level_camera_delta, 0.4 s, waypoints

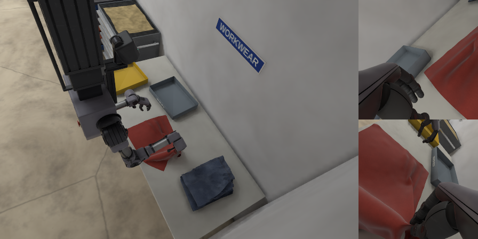R 210 1473 777, 24 97 -4, -28 11 95, 0, tips 13 39 125, 21 50 125, 5 51 127, -11 47 122, -28 48 109. L -51 1512 1128, 5 100 2, -95 6 -29, 27, tips 15 -26 124, 22 -68 125, 5 -68 125, -13 -68 122, -33 -69 109. Base. Camera 2415, 13 81 57, 99 -16 0

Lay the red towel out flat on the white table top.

R526518494497496479500t504525490i499486494m500492496r499501500l500501500 L500500500500500500501t500500500i500500500m500500500r500500500l500500500
